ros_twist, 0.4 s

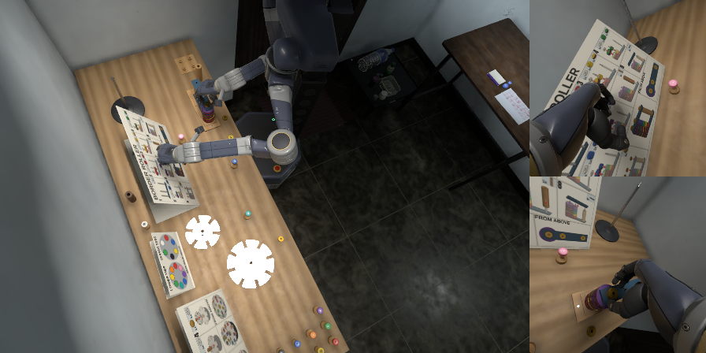R 348 143 150, 1 0 -100, 93 -38 1, 31, tips 15 24 124, 24 70 125, 6 71 125, -10 41 61, -22 40 55. L 480 422 175, -1 -2 -100, -91 42 0, 28, tips 16 -17 107, 16 -77 108, 7 -43 74, -10 -40 66, -21 -39 59. Base. Camera 304 948 1393, -14 -34 -93, -99 6 13

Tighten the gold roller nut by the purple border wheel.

right_twist: {linear: {x: 0.000, y: -0.003, z: -0.002}, angular: {x: -0.01, y: 0.01, z: 2.06}}
right_gripper: {position: 0.032}
right_thumb: {thumb_x: 0.000, thumb_y: 0.000, thumb_z: 0.000}
right_index: {index_x: 0.000, index_y: 0.000, index_z: 0.000}
right_middle: {middle_x: 0.000, middle_y: 0.000, middle_z: 0.000}
right_ring: {ring_x: 0.000, ring_y: -0.001, ring_z: 0.004}
right_little: {little_x: 0.000, little_y: -0.001, little_z: 0.004}
left_twist: {linear: {x: 0.001, y: -0.001, z: 0.000}, angular: {x: 0.00, y: 0.00, z: 0.00}}
left_gripper: {position: 0.028}
left_thumb: {thumb_x: 0.000, thumb_y: 0.000, thumb_z: 0.000}
left_index: {index_x: 0.000, index_y: 0.000, index_z: 0.000}
left_middle: {middle_x: 0.000, middle_y: 0.000, middle_z: 0.000}
left_ring: {ring_x: 0.000, ring_y: 0.000, ring_z: 0.000}
left_little: {little_x: 0.000, little_y: 0.000, little_z: 0.000}
cmd_vel: {linear: {x: 0.000, y: 0.000}, angular: {z: 0.000}}
